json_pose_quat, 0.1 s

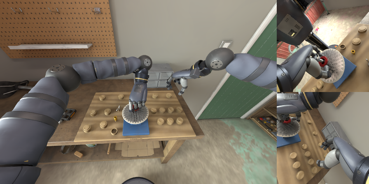R 522 -179 226, 0 0 -100, 76 65 0, 47, tips 15 15 124, 24 78 125, 7 78 125, -10 41 66, -21 39 59. L 443 30 168, 0 0 -100, 97 -24 0, 27, tips 23 -18 107, 16 -75 109, 6 -45 63, -10 -43 56, -22 -42 51. Base. Camera 135 3 543, 75 3 -66, 3 -100 0
{"right": {"position": [0.522, -0.179, 0.226], "rotation": [0.001, 0.421, 0.907, -0.002], "gripper": 0.047, "thumb": [0.015, 0.015, 0.124], "index": [0.024, 0.078, 0.125], "middle": [0.007, 0.078, 0.125], "ring": [-0.010, 0.041, 0.066], "little": [-0.021, 0.039, 0.059]}, "left": {"position": [0.443, 0.030, 0.168], "rotation": [0.000, 0.788, 0.616, 0.000], "gripper": 0.027, "thumb": [0.023, -0.018, 0.107], "index": [0.016, -0.075, 0.109], "middle": [0.006, -0.045, 0.063], "ring": [-0.010, -0.043, 0.056], "little": [-0.022, -0.042, 0.051]}, "base": [0.000, 0.000, 0.000]}

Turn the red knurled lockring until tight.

{"right": {"thumb": [0.015, 0.016, 0.124], "middle": [0.006, 0.078, 0.125], "little": [-0.022, 0.039, 0.059]}, "left": {"position": [0.443, 0.029, 0.168], "rotation": [0.001, 0.788, 0.615, 0.000], "gripper": 0.033, "thumb": [0.018, -0.015, 0.108], "index": [0.015, -0.080, 0.109], "middle": [0.006, -0.045, 0.070], "ring": [-0.010, -0.041, 0.062], "little": [-0.021, -0.040, 0.055]}, "base": [0.000, 0.000, -0.001]}
